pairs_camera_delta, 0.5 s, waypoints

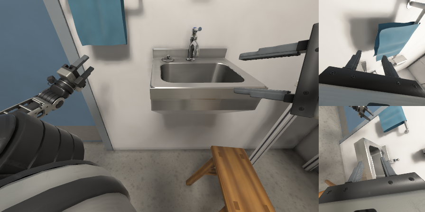R 159 -59 232, -54 -19 82, 4 -98 -21, 50. L -318 -188 562, 40 -80 45, 16 -42 -89, 60. Head 44 36. Camera 1073, 0 -80 -59

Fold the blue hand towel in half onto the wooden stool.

R: position x=+1 y=+0 z=+4 rotation rx=+3.2 ry=-0.8 rz=+4.5 | L: position x=-30 y=-27 z=-6 rotation rx=+8.9 ry=+1.6 rz=-9.3
